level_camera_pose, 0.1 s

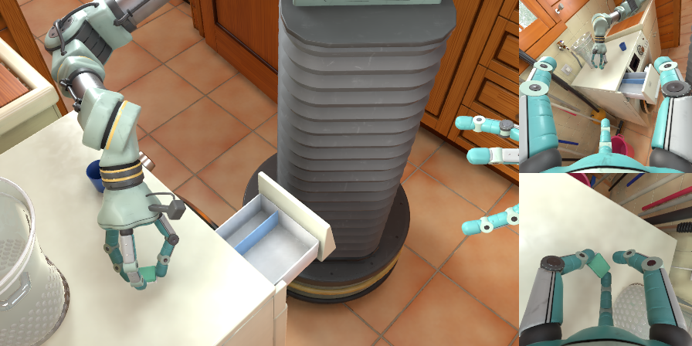R -195 724 346, 10 80 -59, -84 -25 -48, 34, tips 0 -27 147, 18 10 145, -23 15 147. L 260 521 391, -96 24 14, 15 4 99, 142, tips 0 82 147, 71 -41 147, -71 -41 147. Camera 1655, -2 80 60, 100 2 0
R451681337510580441416475452034t500500500i500500500m500500500 L565630348404524514515504599142t500500500i500500500m500500500

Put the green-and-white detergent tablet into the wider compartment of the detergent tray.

R459681341505583445407484467021t500502499i502501500m501496499
